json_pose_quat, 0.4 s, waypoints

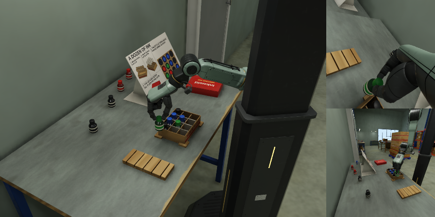R 63 402 141, 0 1 -100, 11 99 1, 8, tips 19 37 148, 21 74 150, 8 54 76, -14 51 68. Base. Camera -911 483 842, 82 -8 -56, -11 -99 -1
{"arm": {"position": [0.063, 0.402, 0.141], "rotation": [0.000, -0.053, -0.999, -0.003], "gripper": 0.008, "thumb": [0.019, 0.037, 0.148], "index": [0.021, 0.074, 0.150], "middle": [0.008, 0.054, 0.076], "ring": [-0.014, 0.051, 0.068]}, "base": [0.000, 0.000, 0.000]}

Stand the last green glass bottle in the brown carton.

{"arm": {"position": [0.059, 0.300, 0.127], "rotation": [0.003, 0.089, -0.996, 0.001], "gripper": 0.000, "thumb": [0.020, 0.052, 0.144], "index": [0.023, 0.059, 0.146]}}
